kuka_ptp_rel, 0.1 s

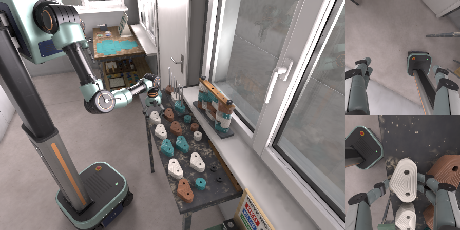R joints -10 27 98 26 -87 38, 365 -376 29, 0 0 -100, 83 -56 0, 52, tips 0 -35 145, 12 35 147, -12 35 146. L joints 5 23 112 25 -115 99, 424 327 176, 0 0 -100, 0 -100 0, 126, tips 0 75 145, 12 -74 147, -12 -74 147. Torso joints 943. Base. Camera -295 -1039 782, 61 49 -62, 62 -78 0

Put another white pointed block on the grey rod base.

R: PTP_REL {A1 -0.04, A2 0.78, A3 1.38, A4 0.89, A5 -0.94, A6 0.78}
R: GRIP(37.2)
